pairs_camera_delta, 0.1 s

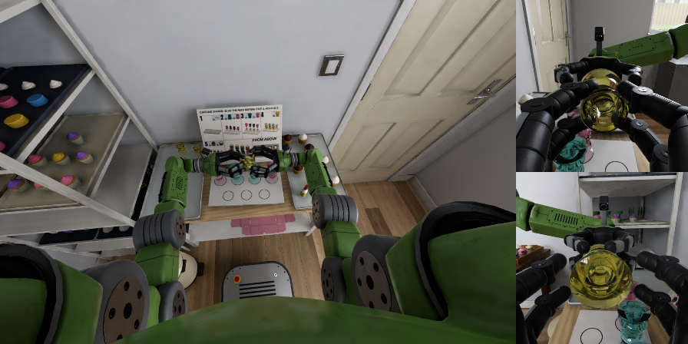R -21 -41 696, -99 6 -13, -12 -83 54, 66, tips 19 -41 146, 18 41 147, -18 41 146, -18 -41 147. L -66 -39 689, 100 -7 5, 9 83 -55, 16, tips 19 21 146, 18 -11 148, -18 -16 146, -18 20 148. Base. Camera 797, 0 -55 -84

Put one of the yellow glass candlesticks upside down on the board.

R: position x=-3 y=+0 z=+0 rotation rx=+0.0 ry=+0.1 rz=+0.1 grip=+1 thumb thumb_x=+0 thumb_y=+0 thumb_z=+0 index index_x=+0 index_y=+0 index_z=+0 middle middle_x=+0 middle_y=+0 middle_z=+0 ring ring_x=+0 ring_y=-1 ring_z=+0 | L: position x=+0 y=+0 z=+0 rotation rx=+0.0 ry=+0.1 rz=+0.0 grip=-15 thumb thumb_x=+0 thumb_y=-10 thumb_z=-3 index index_x=+1 index_y=+21 index_z=-10 middle middle_x=+1 middle_y=+19 middle_z=-8 ring ring_x=+1 ring_y=-26 ring_z=-12 | base forward=+0 left=+0 turn_left=+0.0
